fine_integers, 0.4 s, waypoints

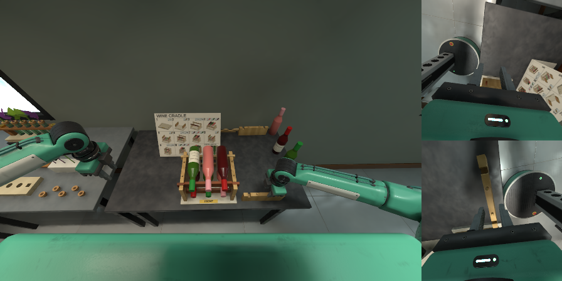R 394 -285 138, 0 0 -100, -100 -2 0, 34. L 400 398 321, 0 0 -100, 100 2 0, 38. Base. Head 0 49. Camera 132 0 827, 65 0 -76, 0 -100 0
39372,-28533,13825,22408,-21978,-55,3378,40000,39844,32122,22024,22395,-13,3830,0,0,0,-8,8602

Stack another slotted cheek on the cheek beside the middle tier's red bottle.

39787,-28205,6190,22325,-22098,30,3378,39988,39863,32119,22018,22387,-9,3830,-11,-1,1,14,8624
